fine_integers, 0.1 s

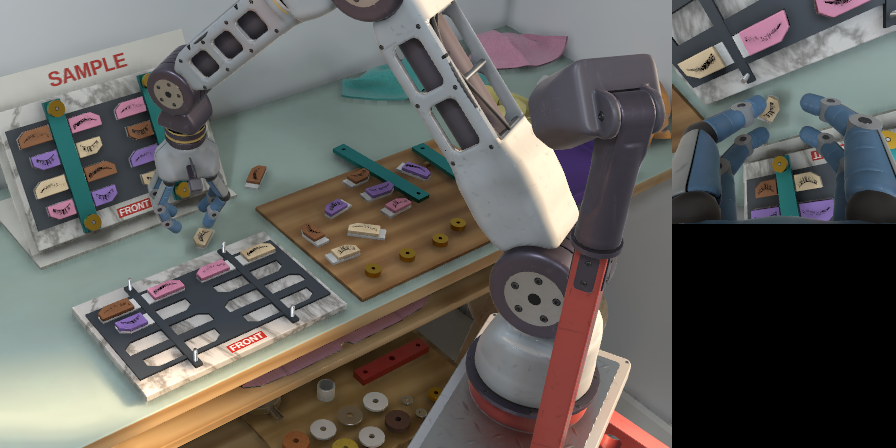R 867 -59 81, 6 -11 -99, 72 69 -3, 31, tips 18 -24 147, 18 24 147, -18 24 147, -18 -24 147. Base. Camera 94 1056 1051, 34 -73 -59, -89 -46 5
86712,-5888,8105,11858,28017,-1121,3146,1820,-2389,14652,1842,2357,14699,-1842,2383,14652,-1842,-2394,14674,0,0,0

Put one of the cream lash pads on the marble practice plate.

87379,-10564,6768,16984,25196,-1194,3133,1820,-2398,14651,1842,2367,14694,-1842,2430,14645,-1842,-2383,14667,8,12,0
